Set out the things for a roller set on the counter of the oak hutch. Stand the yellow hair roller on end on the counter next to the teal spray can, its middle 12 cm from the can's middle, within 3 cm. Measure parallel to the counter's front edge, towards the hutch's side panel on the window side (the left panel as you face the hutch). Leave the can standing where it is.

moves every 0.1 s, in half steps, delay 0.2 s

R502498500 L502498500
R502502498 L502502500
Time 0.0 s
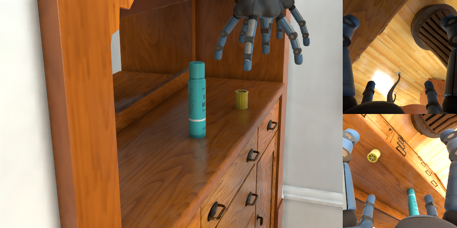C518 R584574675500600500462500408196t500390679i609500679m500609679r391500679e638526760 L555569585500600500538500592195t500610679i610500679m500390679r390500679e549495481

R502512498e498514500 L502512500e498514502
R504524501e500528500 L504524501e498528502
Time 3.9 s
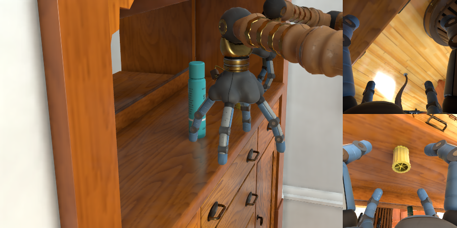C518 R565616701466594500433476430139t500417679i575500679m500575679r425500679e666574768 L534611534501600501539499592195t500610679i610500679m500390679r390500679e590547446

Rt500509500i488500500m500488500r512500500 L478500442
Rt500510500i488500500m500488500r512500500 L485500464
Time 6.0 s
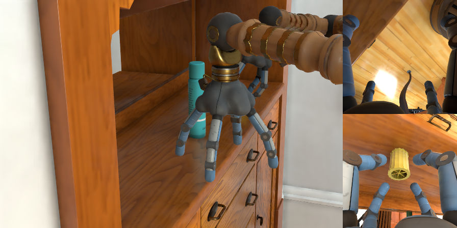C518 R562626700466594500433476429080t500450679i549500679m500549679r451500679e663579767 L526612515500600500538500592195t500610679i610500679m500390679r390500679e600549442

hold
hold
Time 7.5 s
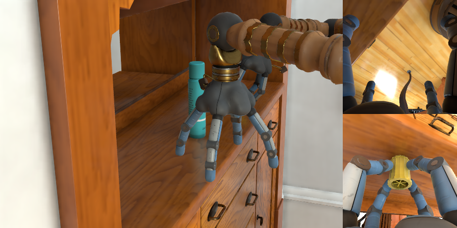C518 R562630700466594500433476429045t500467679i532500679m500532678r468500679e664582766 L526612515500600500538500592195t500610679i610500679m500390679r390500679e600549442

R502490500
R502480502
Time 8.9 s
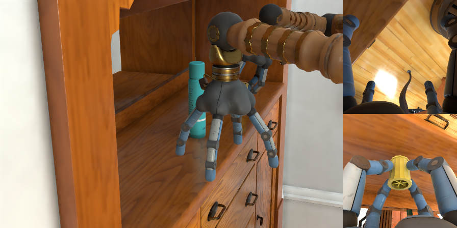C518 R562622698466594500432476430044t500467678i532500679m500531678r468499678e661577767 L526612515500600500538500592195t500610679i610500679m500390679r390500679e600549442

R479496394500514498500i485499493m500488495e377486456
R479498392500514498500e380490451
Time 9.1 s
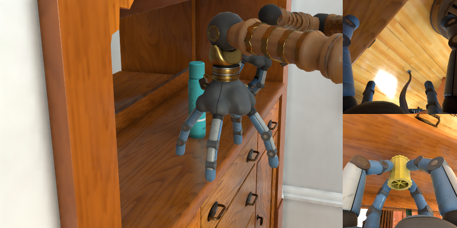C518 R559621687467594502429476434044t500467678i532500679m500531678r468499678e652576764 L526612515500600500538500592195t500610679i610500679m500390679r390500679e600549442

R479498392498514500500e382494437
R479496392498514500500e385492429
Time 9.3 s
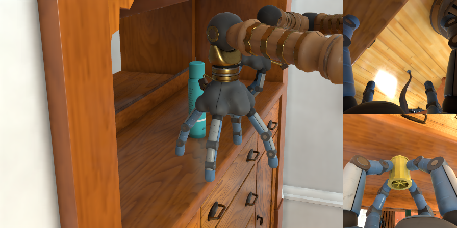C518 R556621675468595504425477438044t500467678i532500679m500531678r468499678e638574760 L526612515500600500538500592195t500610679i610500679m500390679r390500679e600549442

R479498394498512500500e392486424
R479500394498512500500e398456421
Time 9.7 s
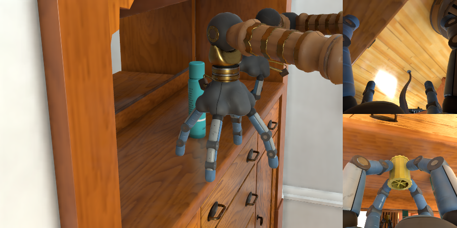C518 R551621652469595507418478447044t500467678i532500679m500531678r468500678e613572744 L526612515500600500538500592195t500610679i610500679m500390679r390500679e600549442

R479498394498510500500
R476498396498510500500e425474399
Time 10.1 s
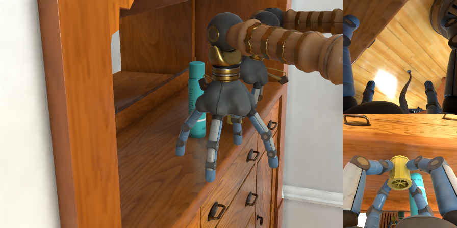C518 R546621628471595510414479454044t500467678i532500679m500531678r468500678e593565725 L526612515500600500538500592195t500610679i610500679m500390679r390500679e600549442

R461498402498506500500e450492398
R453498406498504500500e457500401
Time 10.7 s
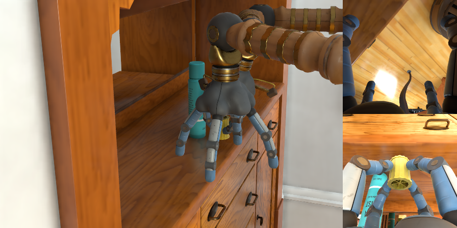C518 R531621597473596512410480461044t500467678i532500679m501531678r468500678e576558691 L526612515500600500538500592195t500610679i610500679m500390679r390500679e600548442

R407508513e493504475
R421510529e497504492
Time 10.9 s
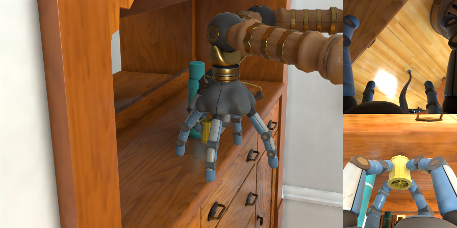C518 R520622593474596512410480461044t500467678i532500679m501531678r468500678e574558684 L526612515500600500538500592195t500610679i610500679m500390679r390500679e600548442

R447518529i485499493m498488495r512501495e500514500
R471528522e501520504
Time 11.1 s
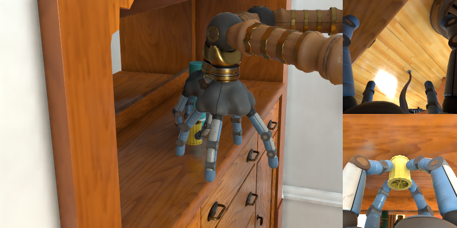C518 R510623594474596512410480461044t500468678i532500679m501531678r468500678e574558681 L526612515500600500538500592195t500610679i610500679m500390679r390500679e600548442

R488530514
R499524508
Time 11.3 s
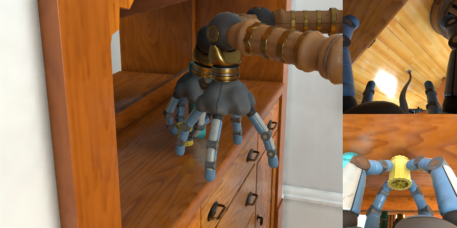C518 R505626596473596511410480461044t500468678i532500679m500531678r468500678e574559680 L526612515500600500538500592195t500610679i610500679m500390679r390500679e600548442

R502512502
hold
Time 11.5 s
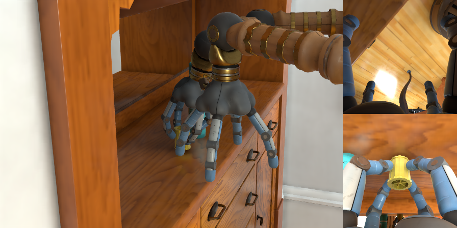C518 R504629598473596511410479461044t500468678i532500678m500531678r468499678e574561681 L526612515500600500538500592195t500610679i610500679m500390679r390500679e600548442

hold
Rt500507497i489499495m499491496r510501496
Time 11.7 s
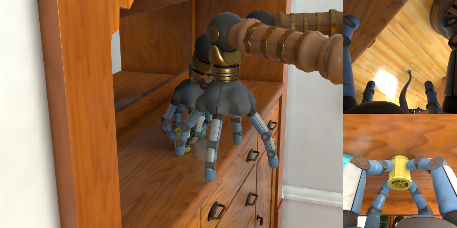C518 R504630597473595511411479461044t500468678i532500678m500531678r468499678e574562681 L526612515500600500538500592195t500610679i610500679m500390679r390500679e600548442

Rt500502499i496500499m500497499r503500499
Rt500499500i501500500m500501500r499500500
Rt500499500i501500500m500501500r499500500
Rt500498500i502500500m500502500r498500500
Rt500498500i502500500m500502500r498500500
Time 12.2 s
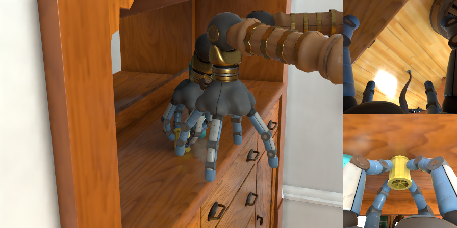C518 R504630597472595511411479461048t500466678i534500679m500533679r466499679e574562681 L526612515500600500538500592195t500610679i610500679m500390679r390500679e600548442

Rt500494500i507500500m500507500r493500500
Rt500488500i512500500m500512500r488500500
Ri512500500m500512500r488500500
hold
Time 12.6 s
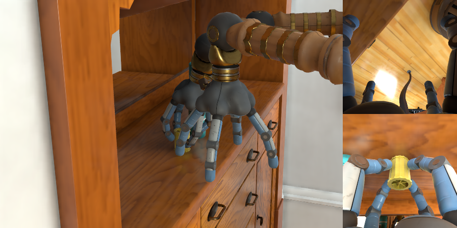C518 R504630598472595511411479461052t500464678i536500679m500535678r464499679e574562681 L526612515500600500538500592195t500610679i610500679m500390679r390500679e600548442

Rt500497501
hold
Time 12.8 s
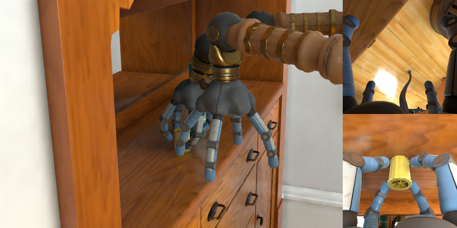C518 R504630598472595511411479461069t500455678i544500679m500543678r456499678e574562681 L526612515500600500538500592195t500610679i610500679m500390679r390500679e600548442

R504496501
R504478501m500501500r500501500
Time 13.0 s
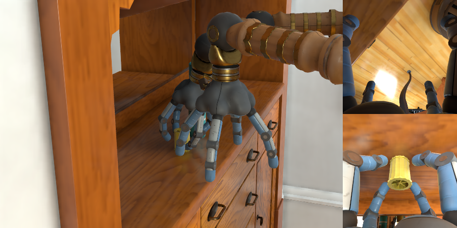C518 R504630598472595511411479461075t500453679i547500679m500547678r453499679e574562681 L526612515500600500538500592195t500610679i610500679m500390679r390500679e600548442

R504458499
R507444493
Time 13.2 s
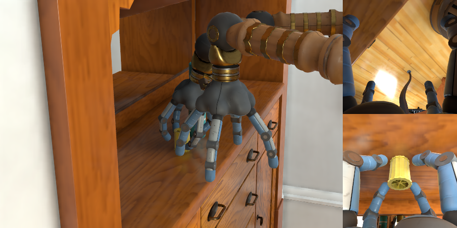C518 R504630597472595511411479461075t500452679i547500679m500547679r452499679e574562681 L526612515500600500538500592195t500610679i610500679m500390679r390500679e600548442

R516440486e496468483
R538452475e496472483
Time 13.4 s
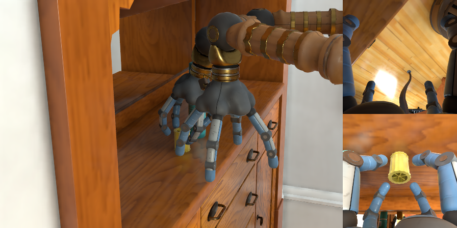C518 R504624597472595511411479461076t500452679i547500679m500548679r452500679e574560681 L526612515500600500538500592195t500610679i610500679m500390679r390500679e600548442

R559468466e496486483
R574480462e496494483
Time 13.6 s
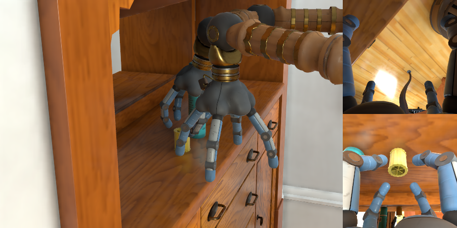C518 R506618595472595511411478461076t500452679i547500679m500548679r452500679e574557681 L526612515500600500538500592195t500610679i610500679m500390679r390500679e600548442

R581488459e497494481
R578490461e495494475
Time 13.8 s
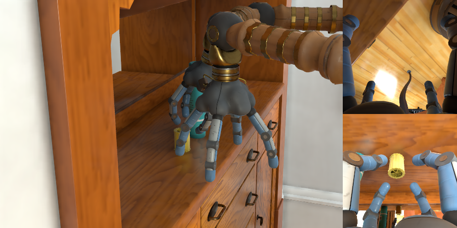C518 R513615591472595511411478461076t500452679i547500679m500548679r452500679e574555680 L526612515500600500538500592195t500610679i610500679m500390679r390500679e600548442

R570490463
R553490471
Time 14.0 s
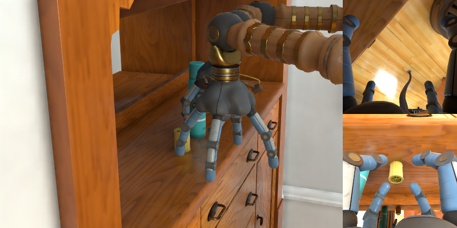C518 R520615587472595511411478461076t500452679i548500679m500548679r452500679e573554679 L526612515500600500538500592195t500610679i610500679m500390679r390500679e600548442

R535492481
R519496493
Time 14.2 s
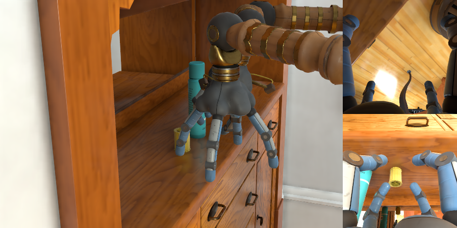C518 R529613582472595511411478460076t500452679i548500679m500548679r452500679e573553677 L526612515500600500538500592195t500610679i610500679m500390679r390500679e600548442

hold
hold
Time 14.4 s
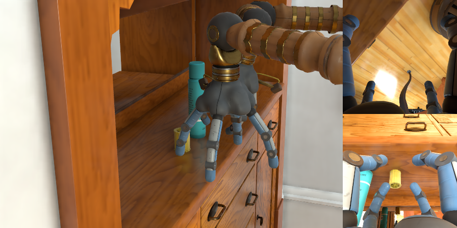C518 R532613581472595511411478461076t500452679i548500679m500548679r452500679e573554675 L526612515500600500538500592195t500610679i610500679m500390679r390500679e600548442

R502498500
hold
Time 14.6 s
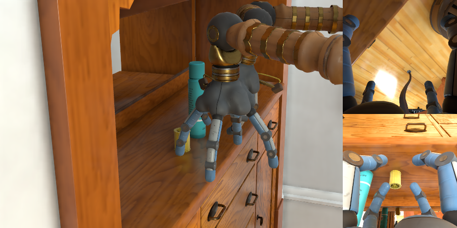C518 R532613581472595511411479461076t500452679i548500679m500548679r452500679e573554675 L526612515500600500538500592195t500610679i610500679m500390679r390500679e600548442

hold
hold
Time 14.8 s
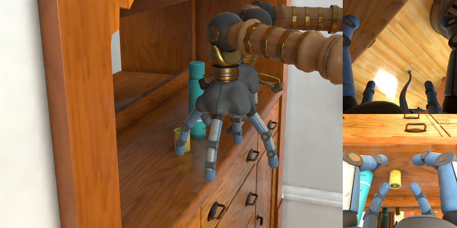C518 R532613581472595511411479461076t500452679i548500679m500548679r452500679e573554675 L526612515500600500538500592195t500610679i610500679m500390679r390500679e600548442

hold
hold
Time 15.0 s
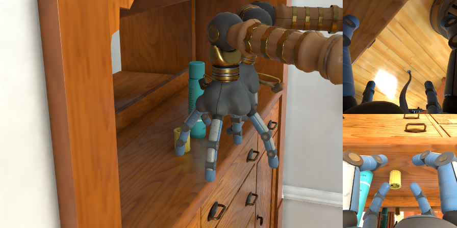C518 R532613581472595511411479461076t500452679i548500679m500548679r452500679e573554675 L526612515500600500538500592195t500610679i610500679m500390679r390500679e600548442

hold
hold
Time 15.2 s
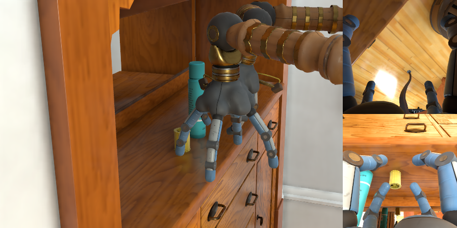C518 R532613581472595511411479461076t500452679i548500679m500548679r452500679e573554675 L526612515500600500538500592195t500610679i610500679m500390679r390500679e600548442

hold
hold
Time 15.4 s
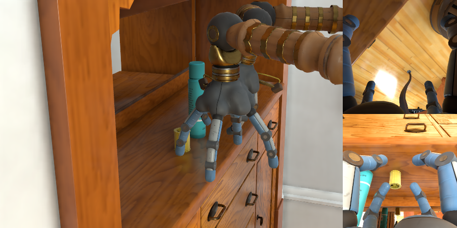C518 R532613581472595511411479461076t500452679i548500679m500548679r452500679e573554675 L526612515500600500538500592195t500610679i610500679m500390679r390500679e600548442

done
